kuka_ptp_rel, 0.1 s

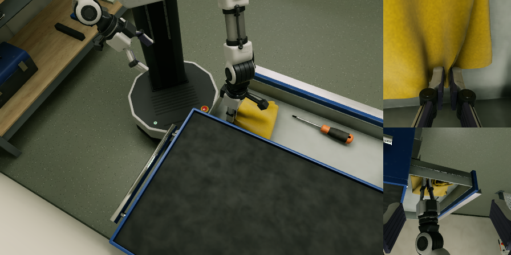R joints 156 -9 135 88 -40 -145, 440 -101 1081, 21 55 -81, -94 35 0, 96. L joints 118 -15 87 24 -27 -145, 611 119 885, 8 -8 -99, 67 -74 11, 6. Torso joints 700. Camera 1087 -117 1766, -47 9 -88, 28 96 -5

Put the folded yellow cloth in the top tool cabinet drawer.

R: GRIP(96.0)
L: PTP_REL {A1 0.69, A2 0.03, A3 0.05, A4 -0.17, A5 -0.64, A6 0.16}
L: GRIP(7.4)
